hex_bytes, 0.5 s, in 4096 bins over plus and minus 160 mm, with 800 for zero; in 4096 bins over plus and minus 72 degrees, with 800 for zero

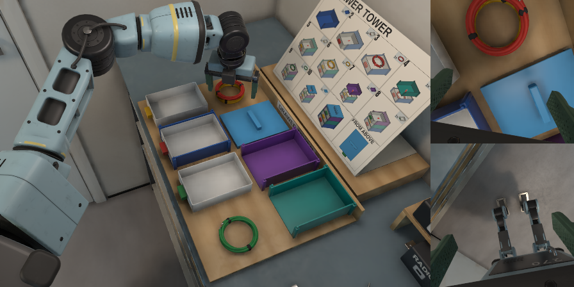R -100 456 25, 0 100 0, -25 0 -97, 110. L 47 702 752, 5 99 16, 97 0 -25, 110. Camera 1644, 0 78 63, 100 0 0

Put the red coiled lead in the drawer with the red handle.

800800800800800800000AF672A96D81A7FE74C000
